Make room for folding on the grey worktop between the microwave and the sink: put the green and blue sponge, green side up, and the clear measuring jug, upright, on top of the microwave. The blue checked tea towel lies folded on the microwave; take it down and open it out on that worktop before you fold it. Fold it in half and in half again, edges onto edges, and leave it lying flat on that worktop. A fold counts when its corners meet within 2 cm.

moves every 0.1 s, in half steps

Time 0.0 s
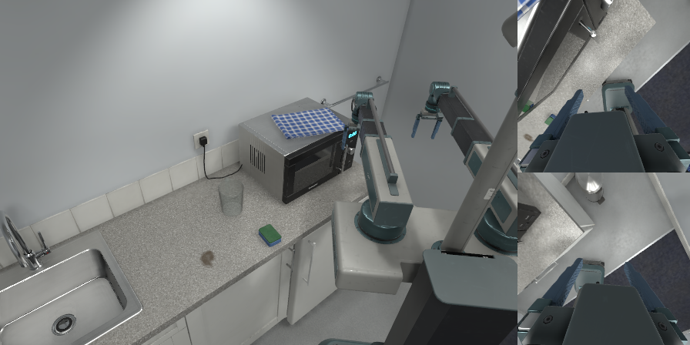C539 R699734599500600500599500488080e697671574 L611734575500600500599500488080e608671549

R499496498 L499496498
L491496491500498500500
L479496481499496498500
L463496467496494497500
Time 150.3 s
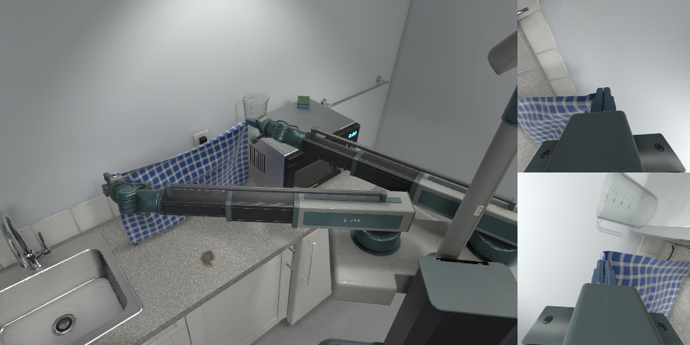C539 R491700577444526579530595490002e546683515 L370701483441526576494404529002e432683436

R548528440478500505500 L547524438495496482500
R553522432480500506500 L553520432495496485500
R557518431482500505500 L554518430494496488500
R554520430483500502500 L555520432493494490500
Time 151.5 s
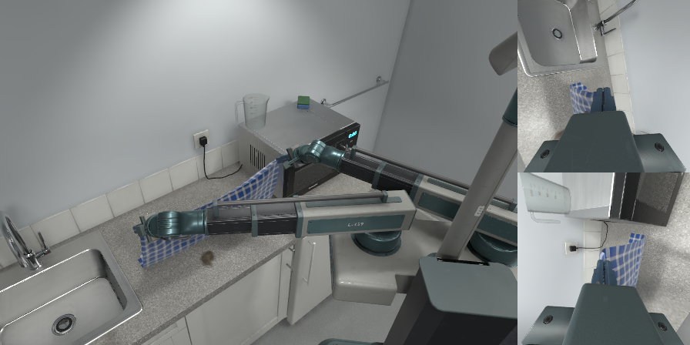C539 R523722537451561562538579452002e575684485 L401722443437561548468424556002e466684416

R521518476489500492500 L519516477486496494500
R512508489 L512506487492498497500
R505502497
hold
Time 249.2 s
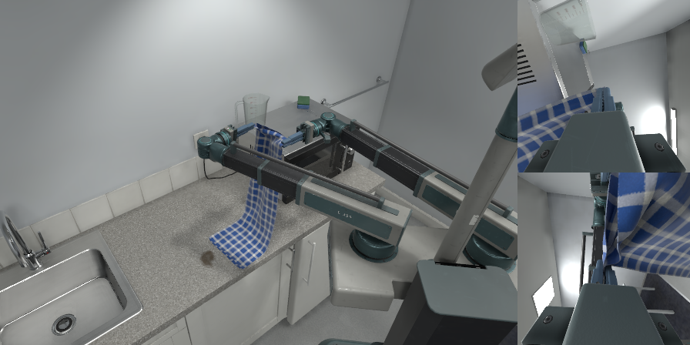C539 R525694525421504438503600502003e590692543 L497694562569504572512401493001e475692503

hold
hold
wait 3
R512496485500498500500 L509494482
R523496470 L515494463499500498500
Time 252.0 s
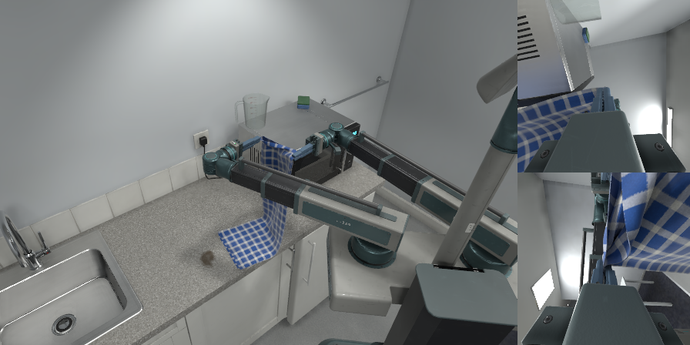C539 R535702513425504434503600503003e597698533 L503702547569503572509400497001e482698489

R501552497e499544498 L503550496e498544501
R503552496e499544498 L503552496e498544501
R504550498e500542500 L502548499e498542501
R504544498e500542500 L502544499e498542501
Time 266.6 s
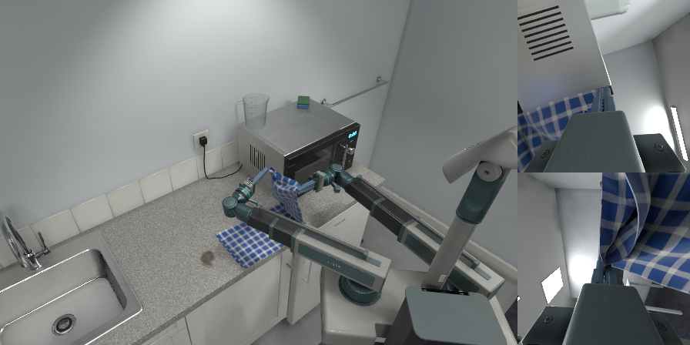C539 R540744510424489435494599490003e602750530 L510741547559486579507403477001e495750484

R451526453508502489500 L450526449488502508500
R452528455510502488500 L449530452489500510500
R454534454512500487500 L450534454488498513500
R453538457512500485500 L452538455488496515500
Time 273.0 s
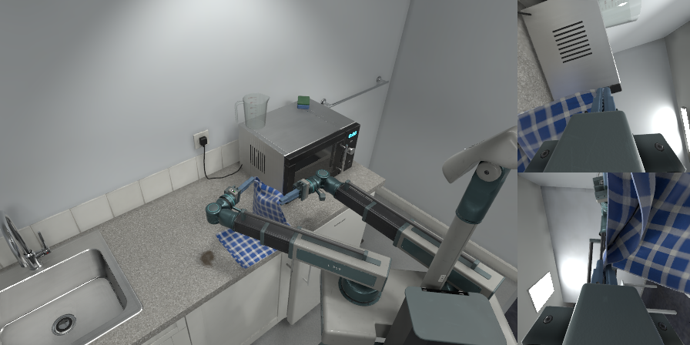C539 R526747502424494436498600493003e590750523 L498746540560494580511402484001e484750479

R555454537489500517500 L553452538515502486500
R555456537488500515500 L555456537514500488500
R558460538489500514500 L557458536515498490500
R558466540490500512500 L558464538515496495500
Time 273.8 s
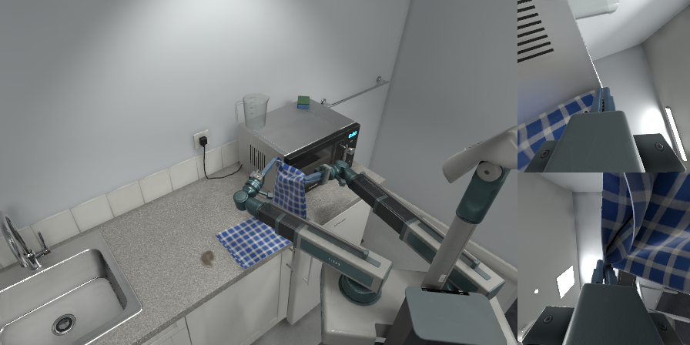C539 R550735520426476437484597482003e610750538 L522735558555475579504406467001e508750493

R531506516503500496500 L531506516498498505500
R510510502504500495500 L510512502496500505500
R490514489506500495500 L490514489493502504500
R470518473507500492500 L471518474490504503500
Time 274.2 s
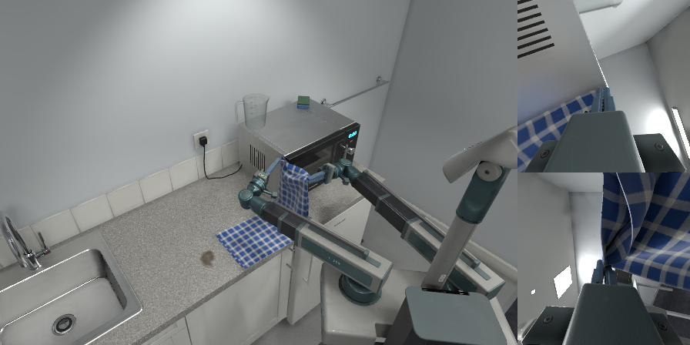C539 R553737523425479437486598484003e612750540 L525737560555478581507405469001e510750493

R459522463506500490500 L459522465488506504500
R450524458508500489500 L451524457487506505500
R447524457509500491500 L447524457487504505500
R446524456509500491500 L446524456488504506500
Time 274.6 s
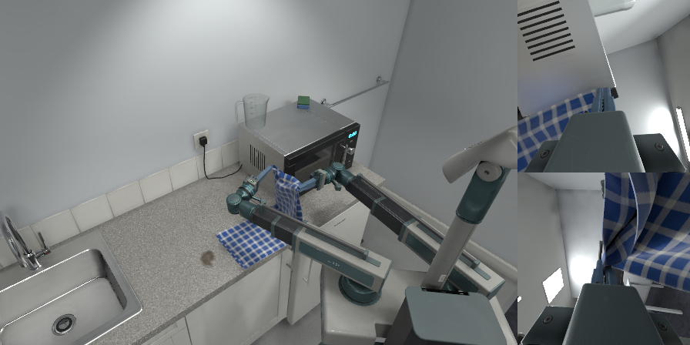C539 R543743515424488436493599489003e603750533 L515742553559487580509403478001e499750488

R445526454508500489500 L446526456488504506500
R443528455508502489500 L444528457488502508500
R445530458510502488500 L445530458488500511500
R448532459512500487500 L450532458488498513500
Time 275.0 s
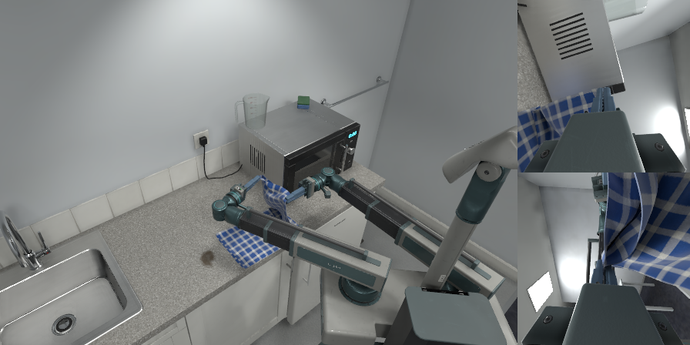C539 R530749505423498436501600496003e593750525 L503749543560498580514402487001e486750481

R450534460512500487500 L451534462489496514500
R454534463512500487500 L455534465489494514500
R459532467512500487500 L460532466489494514500
R465528471510500488500 L465530471491494513500
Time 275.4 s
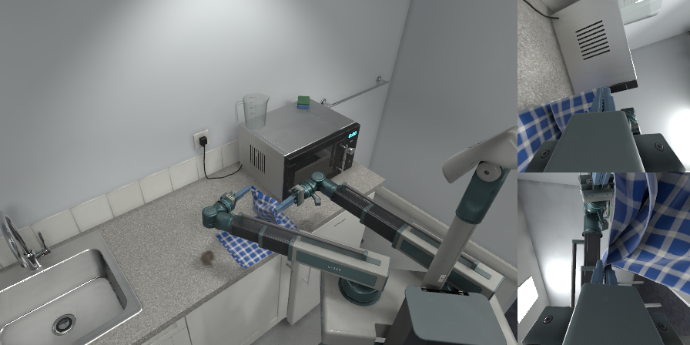C539 R519757497424510436510599504003e584750518 L492757535557511581524403496001e479750473

R469526475508500489500 L468526473491496513500
R476522479509500491500 L473524478493496513500
R479518481507500492500 L477520482494496510500
R486514485505500493500 L486512487495498507500
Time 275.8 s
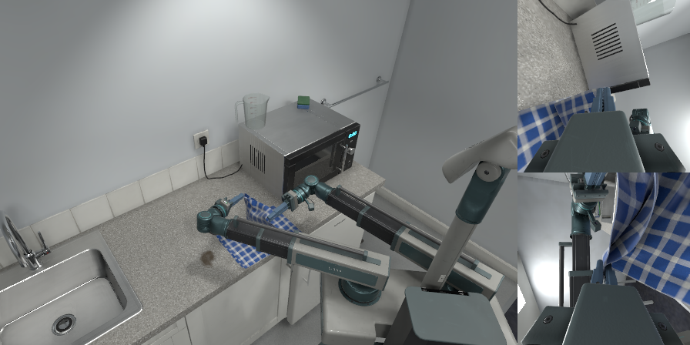C539 R512763491425520437518598510003e578750514 L484764529552522582534406503001e476750469

R490508489 L492508488496498505500
R497502495 L496502493
R501498497502500499500
R502498499
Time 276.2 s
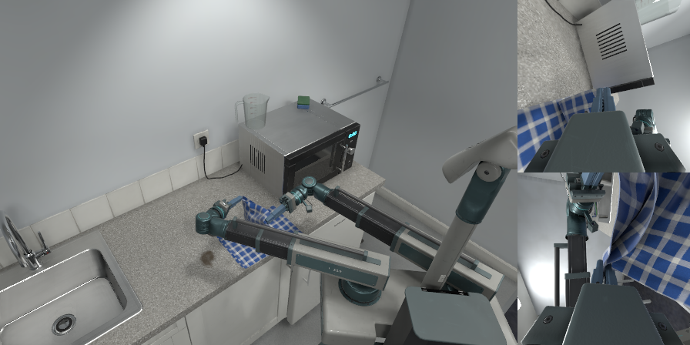C539 R510764490426523437520597512003e576750513 L483765528551524582535407505001e475750468

hold
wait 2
R497506495503500496500 L497504495497500504500
R492516488505500493500 L491514487492502506500
R485530479510500488500 L482526478486502507500
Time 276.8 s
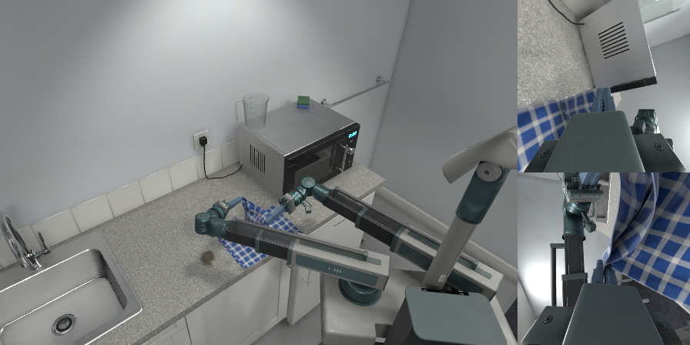C539 R509766489426526437522597514003e575750512 L482767527551527581537407507001e474750467

R479540472514500484500 L475536472482500509500
R477546472515500481500 L473542469480500510500
R477548472517500480500 L473544469479502511500
R477548472517500480500 L473544469478502514500
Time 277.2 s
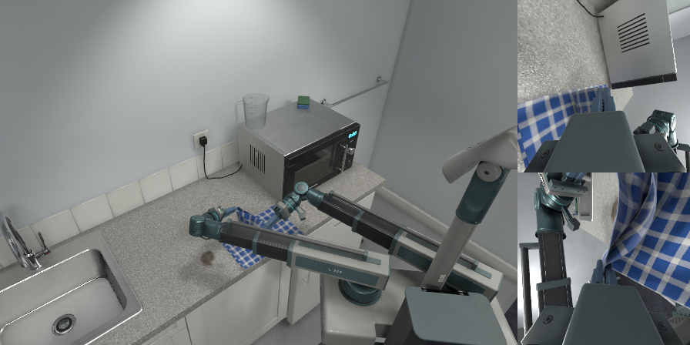C539 R504776483431542441534591524003e568750505 L476777520549542576543412520001e469750465

R478546471517500480500 L475544468478502514500
R480544474517500480500 L476542470478502514500
R481544476517500480500 L477540473478502514500
R482542478517500480500 L479538477478504514500
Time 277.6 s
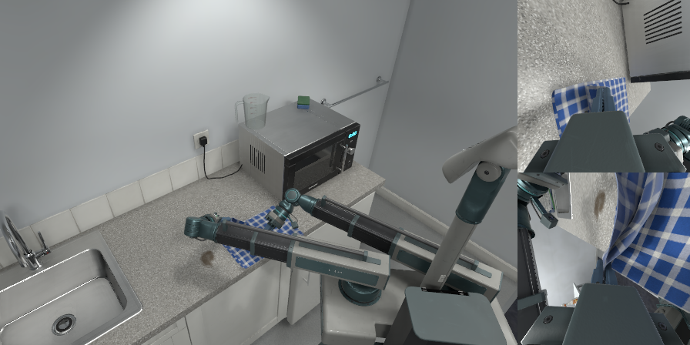C539 R499787477439559447547581535003e559750497 L470787514546558567552421533001e466750465

R486538480517500480500 L482538478479506511500
R486536482515500481500 L483536480479504511500
R486534482516500483500 L483534480480504513500
R487528484514500484500 L484528481481504512500
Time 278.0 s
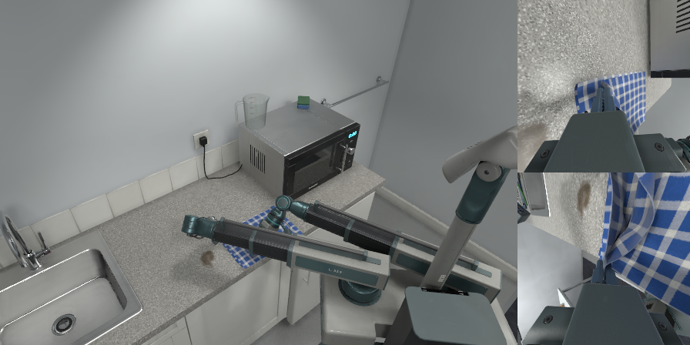C539 R495796473448572455558569544003e551750489 L465795509542572555560432543001e464750467

R490524485512500485500 L486524482482502509500
R492518488510500488500 L488516486486500507500
R495510491507500492500 L493510490491500505500
R498502496 L497502495
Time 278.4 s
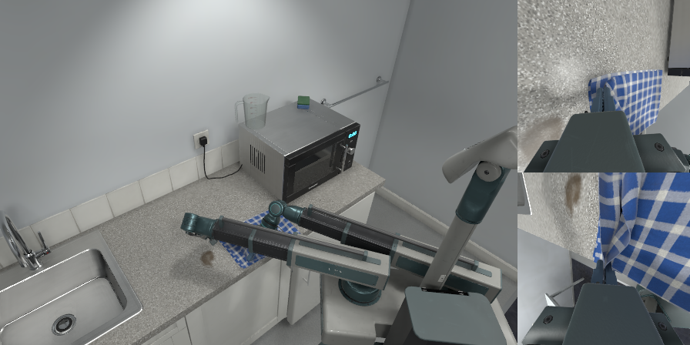C539 R493800471454580461563561549003e545750484 L463800507539579547563440549001e463750469

L501498497498500501500
R502496499
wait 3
R505496502 L500496500
R506498504500500500510 L497494499500500500510
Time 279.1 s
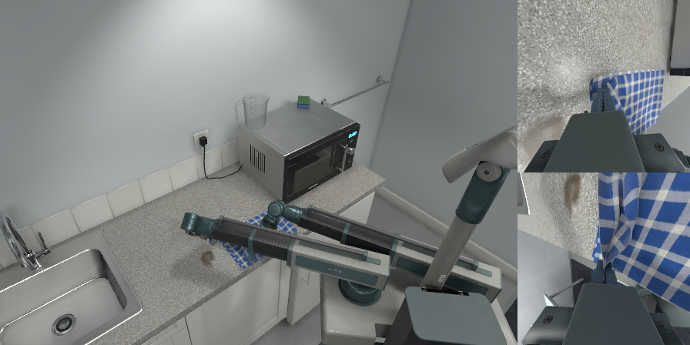C539 R493800471455580461564560549003e545750484 L462800506539580546563441550001e463750470

R506498504500500500505 L497494499502500499507
R505498504500500500511 L499494498502500499514
R504496503 L501494497
L501494497499498498505
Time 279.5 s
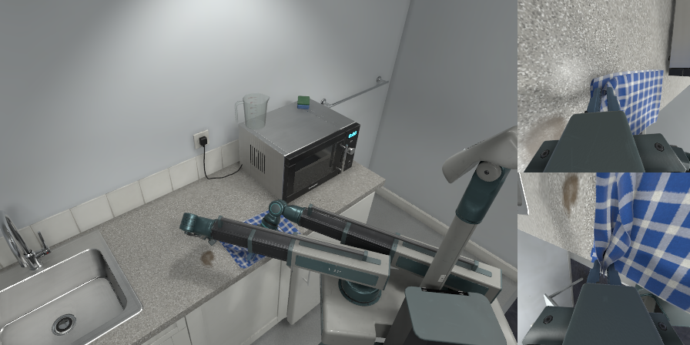C539 R494800472455580461564559549012e545750485 L462800506539579547563440549011e462750469

R502496499501500502509
R501496497501500502503
R501496497
R499494498498500501510 L499494498502500499500
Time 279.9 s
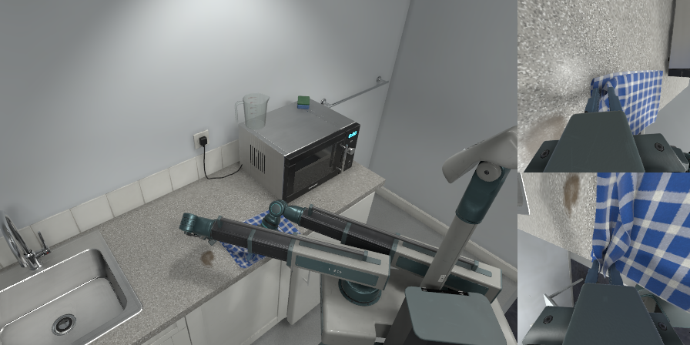C539 R494800471454580461563560549017e546750485 L462800506540579547562440550016e461750469

R496492497496500502500 L499492498504500500500
R495490494496500505513 L496490497504500500504
R493486490496500506500 L495490496506500499500
R490484489495500507509 L495488496506500499500
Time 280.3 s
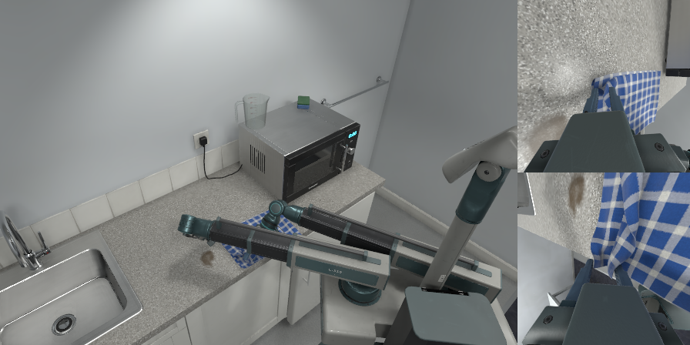C539 R492799470452578459562563547040e545750485 L460799505540577549562438548020e460750467

R487484488495500507500 L495486494506500499500
R484482486493500508500 L493484495509500500500
R480480483493500508500 L490482494512498501500
R477478481494500510500 L489480492513498500503
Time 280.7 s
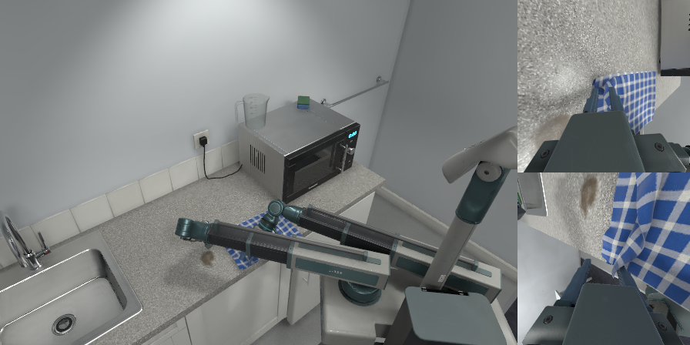C539 R489796467448573455558569544049e544750485 L458796504540574555561434544020e458750463

R476478479492500511500 L489478492513498500500
R476478479491500509500 L488474495516496501500
R476476483491500509500 L489470497519494502500
R478474487492500511500 L492466502521494501500
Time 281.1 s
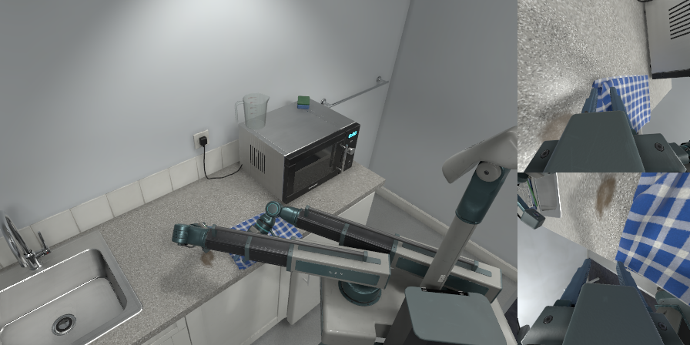C539 R483792463443566451553575540049e542750483 L456792503538566565560429537023e457750457

R483470502491500513500 L497466511521494501500
R489464514489500514500 L499468516519496502500
R494466519488500513500 L501474515514496502500
R497472517492500511500 L502482513510496502500
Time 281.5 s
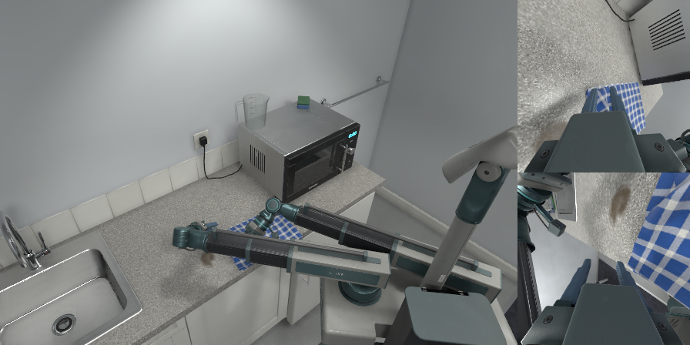C539 R480785465437556446545583533049e542750488 L455786506535557574560426529023e458750454

R499482512496500506500
hold
L502494499
hold
R502496499500500500493 L504496500500500500496
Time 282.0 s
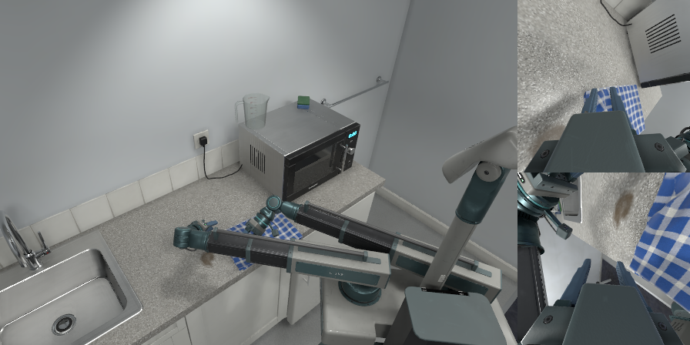C539 R479784466436554445543584532049e542750489 L455785507534556576560425528023e459750454

R508500507501500497500 L514498497498502501500
R515506517503500496476 L526502494496504500488
R523512528506500495500 L541504488492506497500
R531518538509500491460 L553506484490508494488
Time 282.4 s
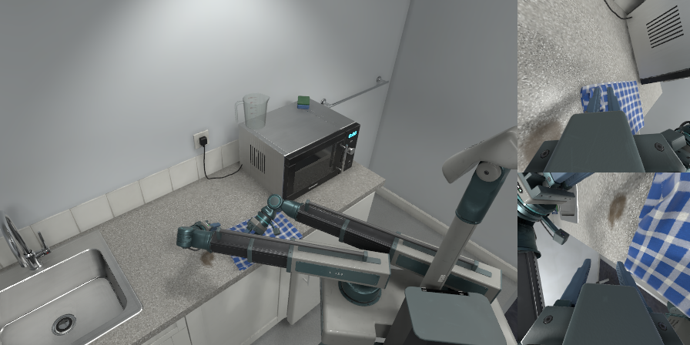C539 R482786470437557447545582534049e544750492 L460787505536558573560426529011e462750454

R534520545508500489500 L561508483487508493500
R534522545510500488460 L562512482486508494495
R530524541512500487460 L559516483483508497500
R525524536512500487471 L553520484481508498500
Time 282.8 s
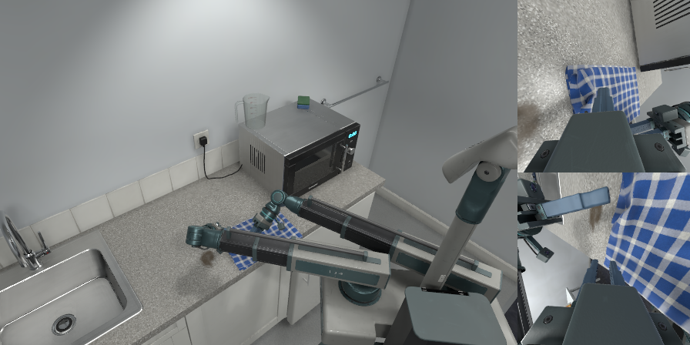C539 R488790479441564450551577539022e547750498 L471789502542562566559426533000e471750456

R521526528511500486500 L548524484478508500500
R518526522512500485500 L543526487476508501500
R514526518512500485500 L535526489477506503500
R511524512512500485500 L527524491479504506500
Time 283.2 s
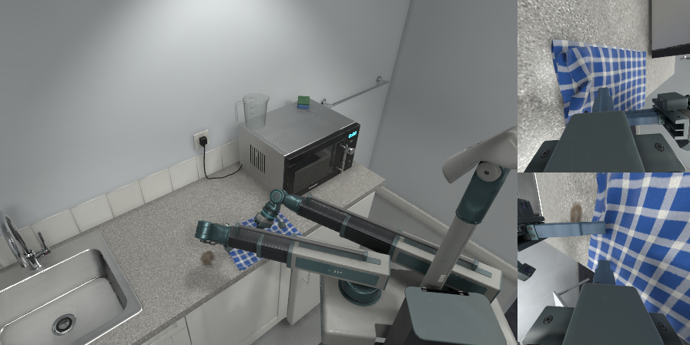C539 R492797486450575457560566546000e545750500 L482796499546574550561433542000e478750461

R505518506510500488500 L515518495483502506500
R504510503507500492500 L507510496489502505500
R503504501504500495500 L504504498
L502498499498500501500
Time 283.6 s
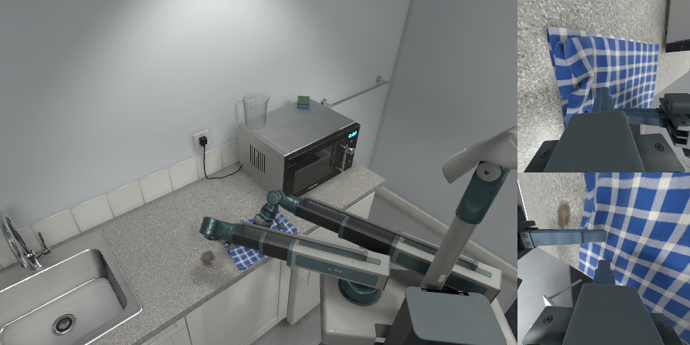C539 R493801487455581462564559549000e543750498 L484800498544579543564439547000e481750464

hold
hold
R505496511 L505494504
R510494524499500503500 L505492511502500499500
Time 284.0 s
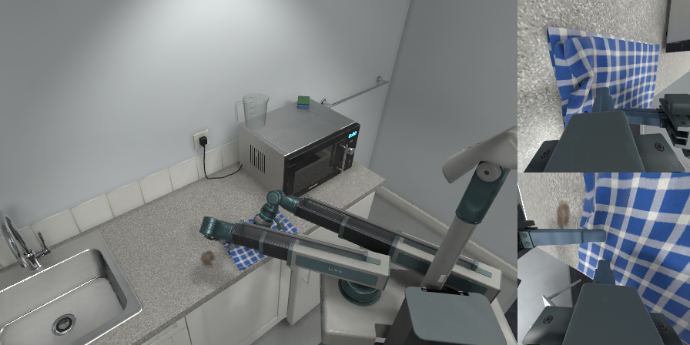C539 R493801487455581462564559549000e543750499 L484800499544579542564439547000e481750464

R513490538497500504500 L506490517503500496500
R516490548497500504500 L506490521503500496500
R516492557 L507492523
R515496555 L505496522
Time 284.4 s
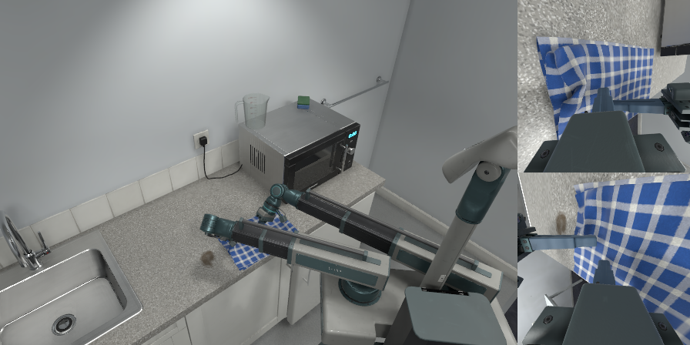C539 R496800498453579460563561548000e546750509 L485799503545578544563437546000e481750467

R512500550501500497500 L503500519499500503500
R508504543504500495500 L501504515496500505500
R507504535504500495500 L501504511496500505500
R505502522503500496500 L501502506497500504500
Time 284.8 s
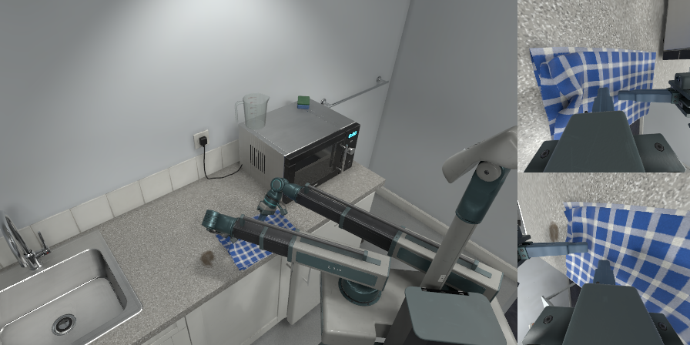C539 R497801508455581462564559550000e546750517 L485800507544580542564440548000e482750472

R503500510
hold
L502496499
hold
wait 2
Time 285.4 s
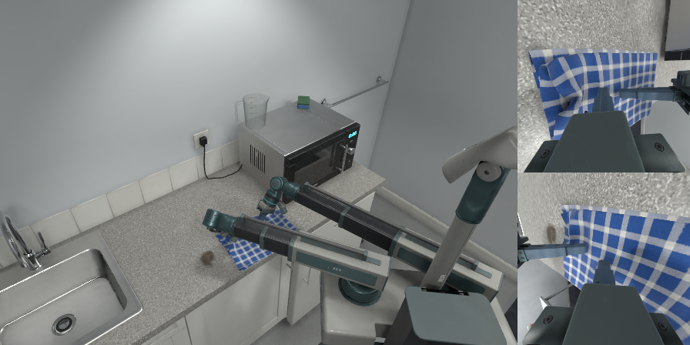C539 R498801509456582462565558550000e546750518 L485801508543580541565441548000e482750472

R502498499502500499500
R502502499503500496500
R502504499504500495500
R502506499506500495500
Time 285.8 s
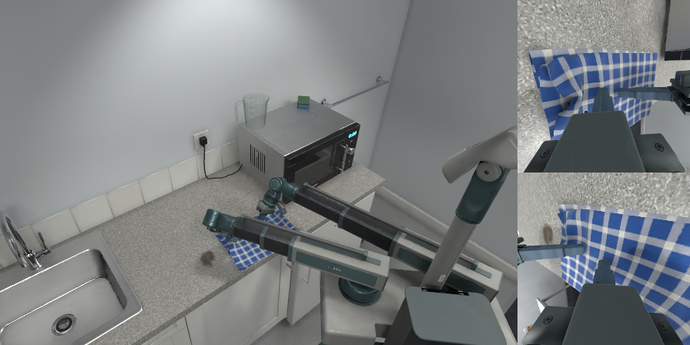C539 R498803509458584465566555551000e545750518 L485801508543580541565441548000e482750472

R502506499505500493500
R501504497504500494500
R502502499504500495500
R502496499499500503500
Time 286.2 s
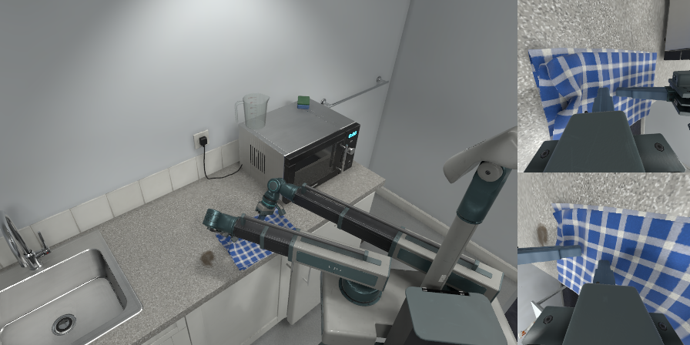C539 R498804509461586467568551553000e543750516 L485800508543580541565441548000e482750472

hold
hold
hold
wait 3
R502496499 L502498499498500501500
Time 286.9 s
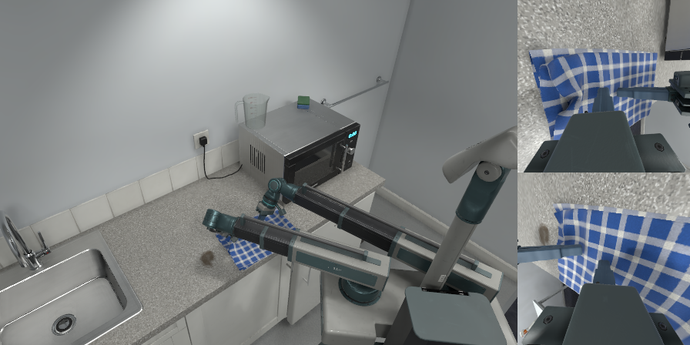C539 R498803509460585466567553552000e544750517 L485801508543580541565441548000e482750472

L502500499497500504500
L502502499497500504500
L502504499496500505500
L502506499494500505500
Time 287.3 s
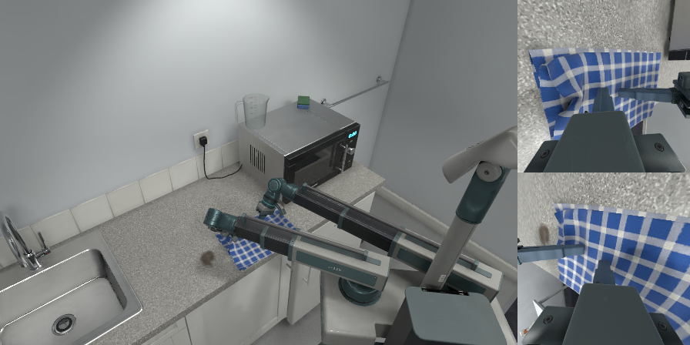C539 R498803509460585466567553552000e544750517 L485802508541582540566443549000e483750473

L502506499496500506500
L501504497496500506500
L502502499496500505500
L502500499
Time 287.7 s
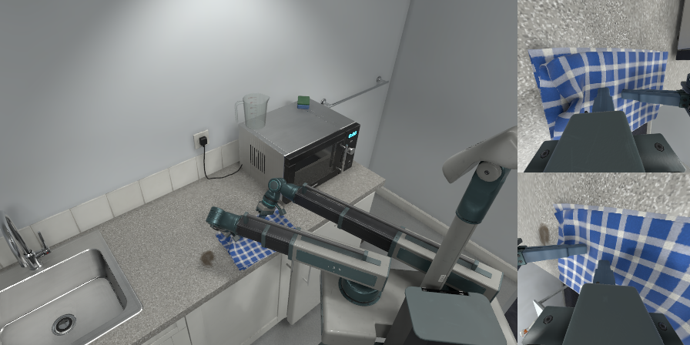C539 R498803509460585466567553552000e544750517 L485803508538585537568447551000e485750475

L502496499502500499500
hold
L502496499
hold
hold
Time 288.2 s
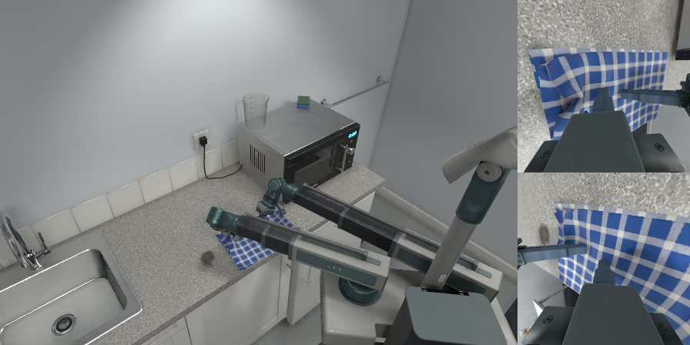C539 R498803509460585466567553552000e544750517 L485803508538585537568447551000e485750474

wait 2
R502498499502500499500
hold
R502500499 L499496498
L494498496
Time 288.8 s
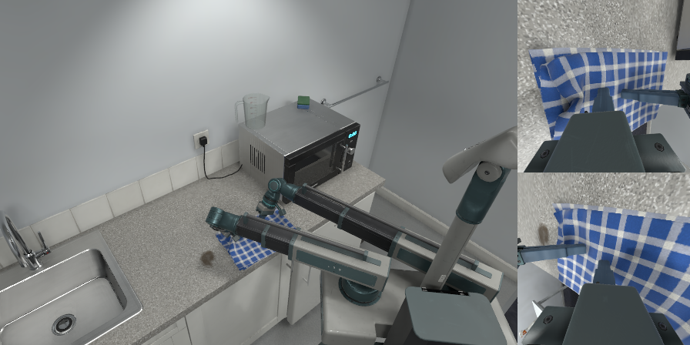C539 R498804509460585466567552552000e544750516 L485803507538585537568447551000e485750474

R502498499501500497500 L487498493
L481498489
L476498488
L473498487
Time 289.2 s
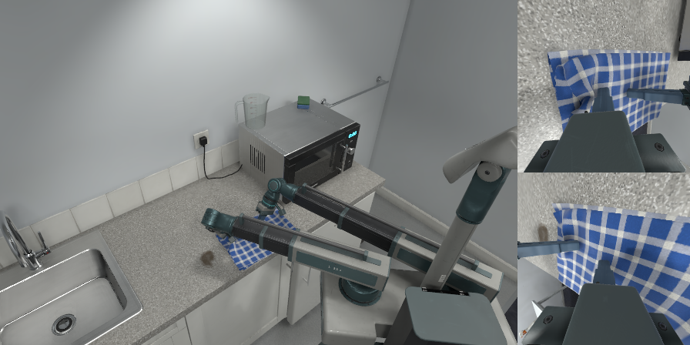C539 R498804509460585466567552552000e543750516 L480803505538585537568447551000e481750473

L473498487
L473498487
L473498487
L475498486
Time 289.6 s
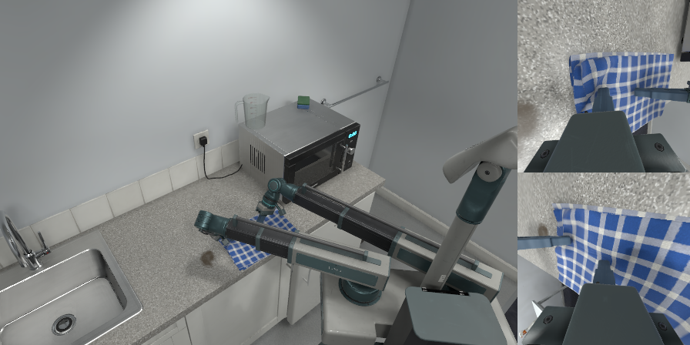C539 R498804509460585466567552552000e544750516 L474803502538585537568447551000e475750471

L473498487
L473498487
L473498487
L473496487500500500500
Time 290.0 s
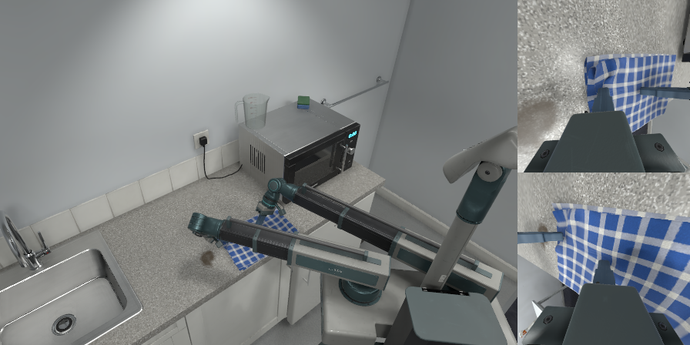C539 R498804509460585466567552552000e543750516 L469803500539584537568446551000e469750469

L472492489503500496500
L479480497511500490500
L485470505515500486500
L492468524519498488500
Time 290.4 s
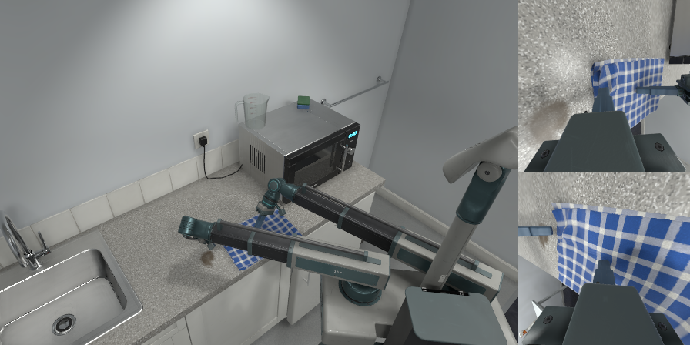C539 R498804509460585466567552552000e544750516 L464800499544579543564439547000e461750465

L499470543519498493500
L503476546516498496500
L504482538513496498500
L504488521
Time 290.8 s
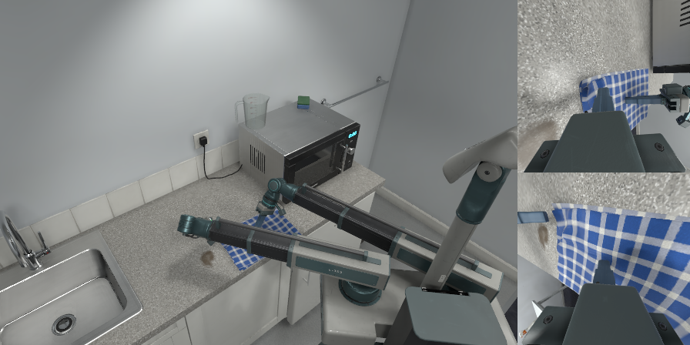C539 R498804509460585466567552552000e544750516 L464795509546571553560431540000e460750468

L504492507503500501500
hold
hold
R502490499497500504500 L505504497494502501500
